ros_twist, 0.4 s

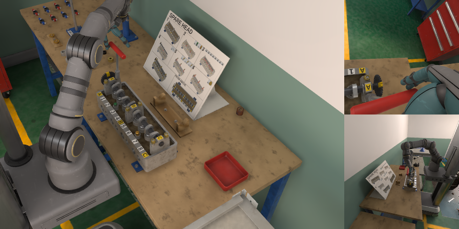R 409 349 296, 19 -27 -94, -56 76 -33, 81, tips 13 -9 104, 18 86 105, 4 88 105. Base. Camera -53 -719 1101, 39 58 -72, 84 -54 2

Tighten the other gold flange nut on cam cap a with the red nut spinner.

twist: {linear: {x: -0.031, y: -0.007, z: -0.055}, angular: {x: 0.49, y: 0.37, z: -0.01}}
gripper: {position: 0.081}
thumb: {thumb_x: 0.000, thumb_y: 0.000, thumb_z: 0.000}
index: {index_x: 0.000, index_y: 0.000, index_z: 0.000}
middle: {middle_x: 0.000, middle_y: -0.002, middle_z: 0.003}
cmd_vel: {linear: {x: 0.000, y: 0.000}, angular: {z: 0.000}}
